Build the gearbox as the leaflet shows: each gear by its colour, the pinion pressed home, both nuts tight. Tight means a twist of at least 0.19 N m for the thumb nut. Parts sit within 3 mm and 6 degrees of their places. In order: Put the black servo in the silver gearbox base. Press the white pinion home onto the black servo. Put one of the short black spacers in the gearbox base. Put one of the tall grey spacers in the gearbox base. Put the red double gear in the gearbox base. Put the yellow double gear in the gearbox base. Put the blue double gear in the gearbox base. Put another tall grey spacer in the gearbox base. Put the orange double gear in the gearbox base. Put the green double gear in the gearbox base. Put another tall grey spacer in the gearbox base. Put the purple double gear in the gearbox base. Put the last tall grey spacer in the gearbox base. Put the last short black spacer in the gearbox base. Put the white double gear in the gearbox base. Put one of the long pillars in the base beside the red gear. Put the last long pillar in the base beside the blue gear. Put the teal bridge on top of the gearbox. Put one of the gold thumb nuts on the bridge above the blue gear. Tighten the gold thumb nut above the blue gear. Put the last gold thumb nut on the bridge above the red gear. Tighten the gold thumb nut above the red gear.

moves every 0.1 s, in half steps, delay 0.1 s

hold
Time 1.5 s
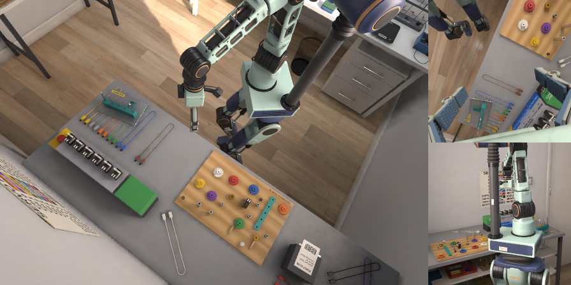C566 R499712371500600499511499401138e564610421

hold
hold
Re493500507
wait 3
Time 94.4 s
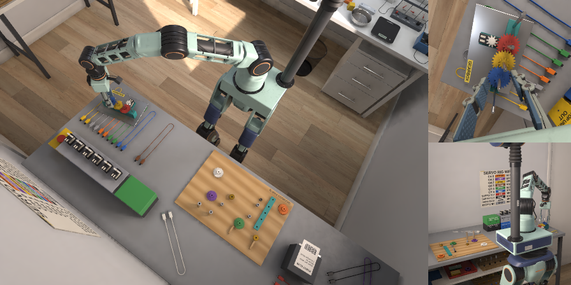C566 R401770418500600499515499401050e481665411

hold
R500500500500500500515
R500500500500500500506
hold
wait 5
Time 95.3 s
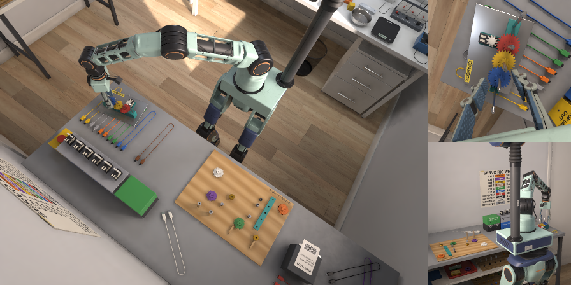C566 R401770418500600499515499401056e481665411

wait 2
R500484500
R500466500
R498436501
R503416498
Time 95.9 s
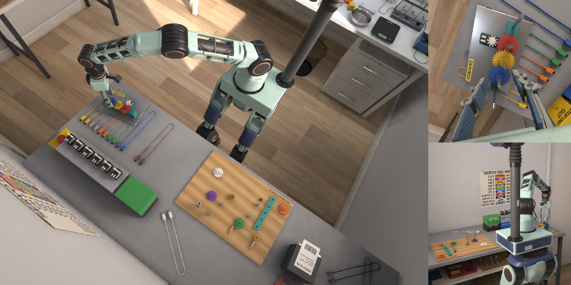C566 R401767418500600499515499401056e482663411

R526418481
R552440462
R574468442
R589494428
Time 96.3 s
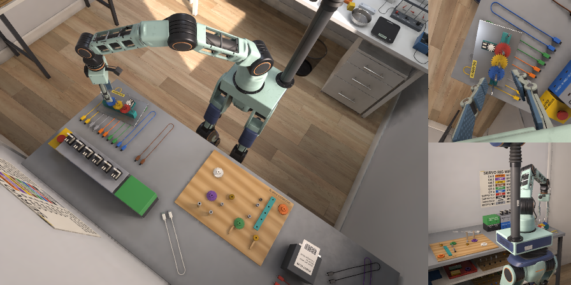C566 R407750414499600499515499401056e489650408

R596506421
R594508425502502499467
R595512426e562464460
R595512426e560468464
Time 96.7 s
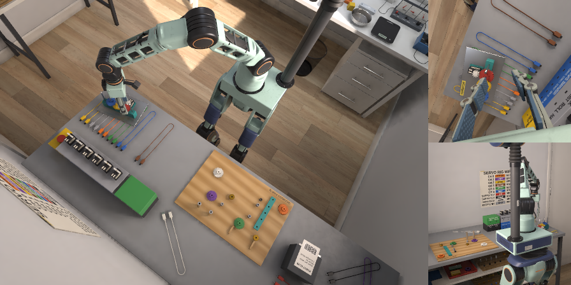C566 R427751398499600500515500401056e504637399

R593512428e558470471
R593512428499500498500e556474475
R595514426
R595514426
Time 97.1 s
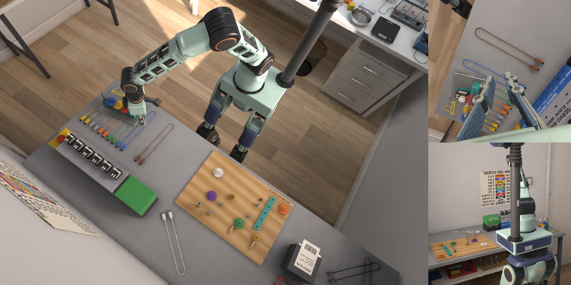C566 R448753381499600499514500401023e518630392

R595514426500502497500
R594512425
R594512425
R595512424
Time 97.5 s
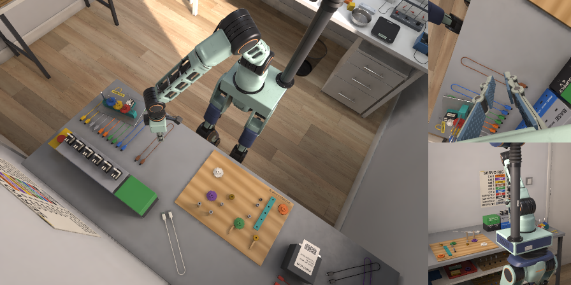C566 R469756365499600500513500401023e530627387

R595514424
R594514425
R593514428
R593514428
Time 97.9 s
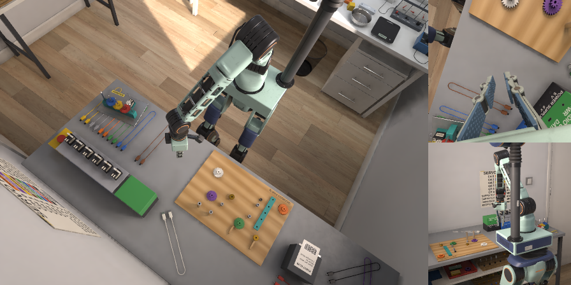C566 R490759348500600500513500401023e541626382

R596516425497502500500
R594516425
R595518426e556520465
R596518425500500500500e557524463
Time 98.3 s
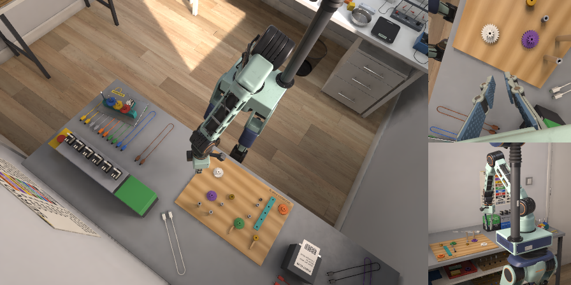C566 R510763332499600499512499401023e551628376

R594518425e551526468
R594516425
R595518424499500498500
R595520424
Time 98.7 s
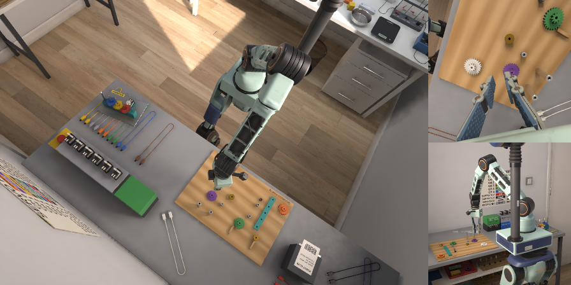C566 R531767315499600500512500401023e564634368

R593522428
R592522429499502498500
R585522433
R574522442
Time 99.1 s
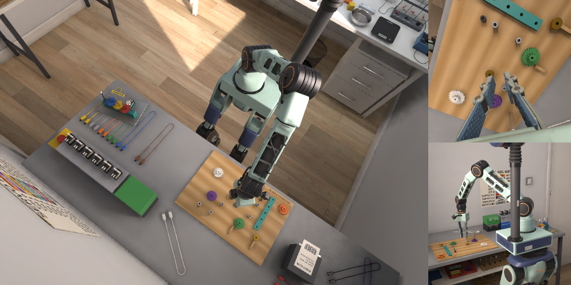C566 R552771299500600500511500401023e575643361

R559522452
R545520463
R526516478
R516512488
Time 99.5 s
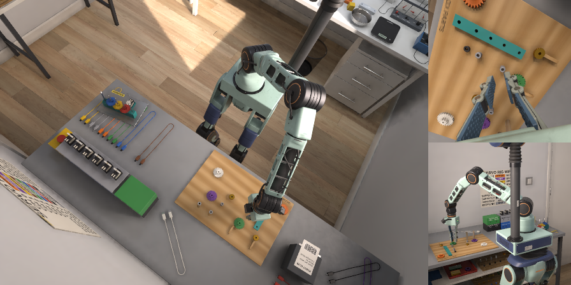C566 R566776288500600500511500401023e581652356

R506508495
hold
hold
hold
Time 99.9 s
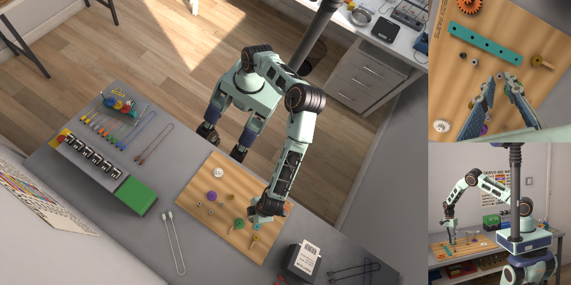C566 R568778287500600500511500401023e582654355

hold
R500510500
R501520502
R501524502
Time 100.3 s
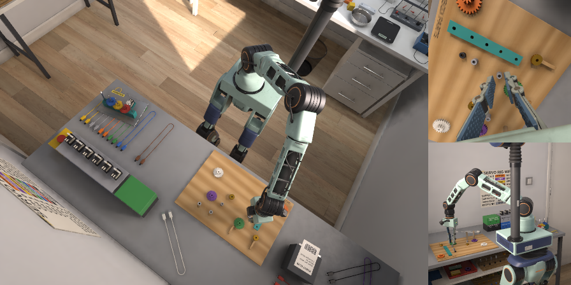C566 R568779287500600499511499401023e582654355

R500520500
R500512500
R500506500
hold
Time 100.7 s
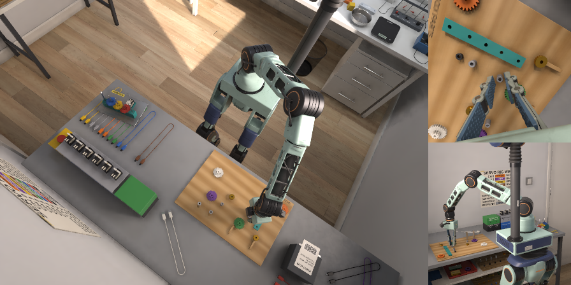C566 R568783287500600499511499401023e582657353

R500502500
R500500500500500500486
hold
hold
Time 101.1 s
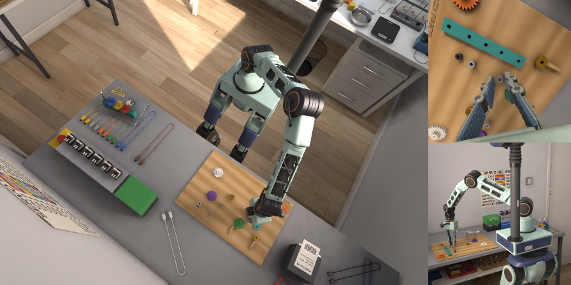C566 R568783287500600499511499401022e581657353

hold
hold
R502500499500500500496
R502500499500500500504
R500500500
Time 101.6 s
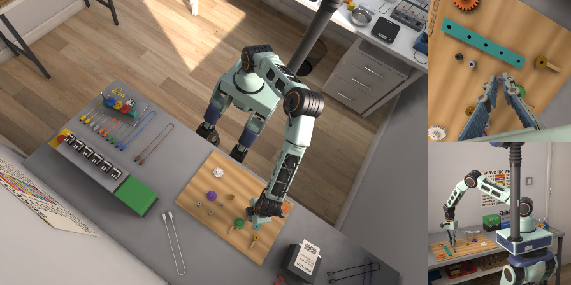C566 R568783287500600499511499401013e582657353

hold
R500492500
R500452500
R498416501
R497436502
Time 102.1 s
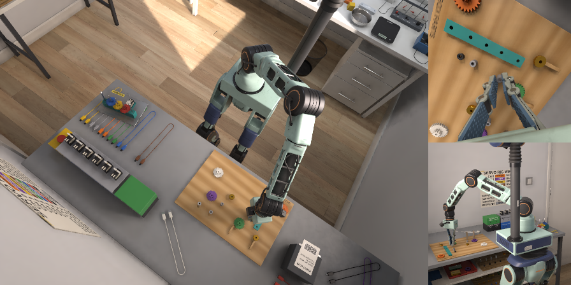C566 R568779287500600499511499401013e582654355

R498480501
hold
hold
R493490507
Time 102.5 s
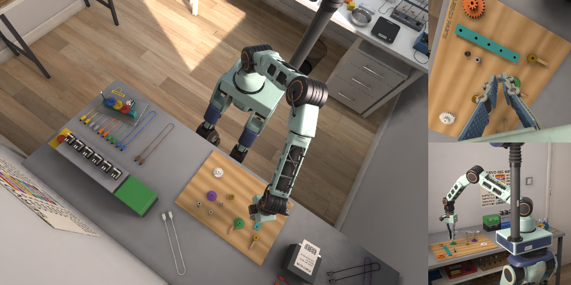C566 R568771287500600499511499401013e581650357

R483478515
R457470533e491466521
R434468553e480454530
R420470568e464448536
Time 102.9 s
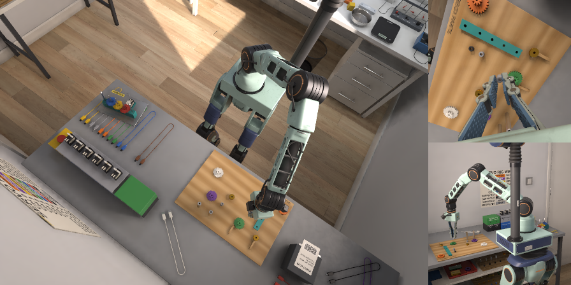C566 R563767291500600499511499401013e580645360

R411472575e458450538
R407476580
R407480580
R406484578
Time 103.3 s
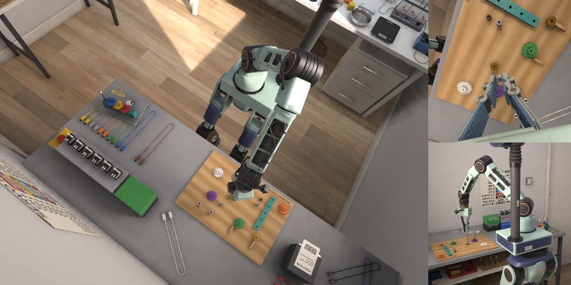C566 R544760307500600498511498401013e571634369

R408484577
R406486578501498502500
R406488578
R404488579
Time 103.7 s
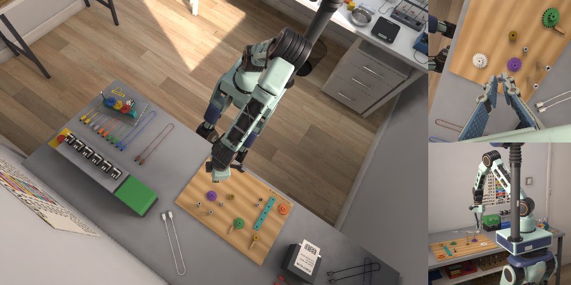C566 R523757324500600498512498401013e560626377

R404488579
R406488578
R406490578
R406490578
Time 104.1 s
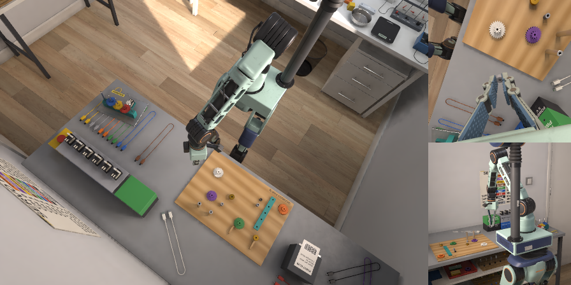C566 R502754342500600499512499401013e549623384

R405490581
R404490579
R405492576
R406494578503498500500e453512510
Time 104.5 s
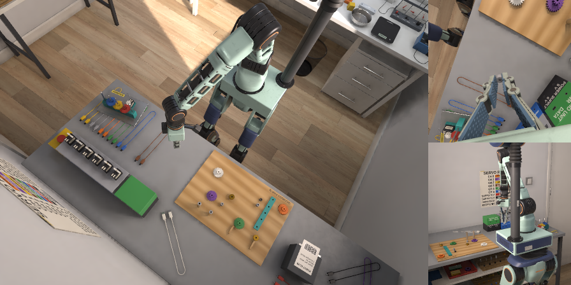C566 R481752359500600498512498401013e539622389

R406492578e451514508
R404492579
R404494579
R405496576
